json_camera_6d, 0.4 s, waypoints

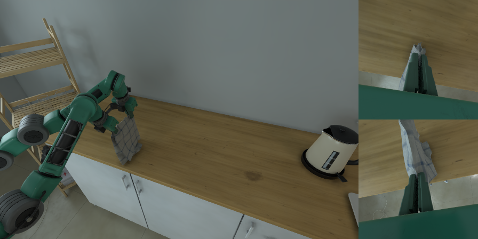R -305 61 884, 17 46 87, 93 21 -30, 4. L -256 -11 982, 9 64 77, 93 22 -30, 4. Base. Camera 1655, -3 -77 -63
{"right": {"position": [-0.305, 0.061, 0.884], "rotation": [0.324, -0.862, 0.390, 0.930, 0.214, -0.299], "gripper": 0.004}, "left": {"position": [-0.256, -0.011, 0.982], "rotation": [0.360, -0.739, 0.569, 0.928, 0.222, -0.298], "gripper": 0.004}, "base": [0.000, 0.000, 0.000]}

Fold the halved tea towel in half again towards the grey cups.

{"right": {"position": [-0.302, 0.066, 0.877], "rotation": [0.325, -0.862, 0.390, 0.929, 0.215, -0.300], "gripper": 0.000}, "left": {"position": [-0.253, -0.005, 0.975], "rotation": [0.361, -0.739, 0.569, 0.927, 0.219, -0.303], "gripper": 0.000}, "base": [0.000, 0.000, -0.001]}
